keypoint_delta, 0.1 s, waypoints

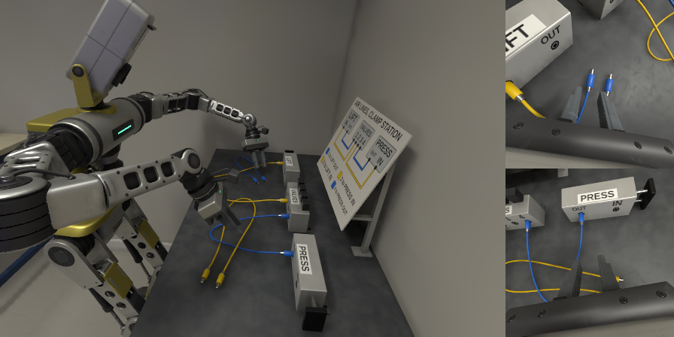R -21 435 529, 56 83 4, 7 0 -100, 28. L 59 524 1064, 27 81 -51, -88 0 -47, 28. Base. Camera 581, 2 45 89, 100 -5 0

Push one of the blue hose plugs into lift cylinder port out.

R500500500 L513529475501499501501499501 B500500500
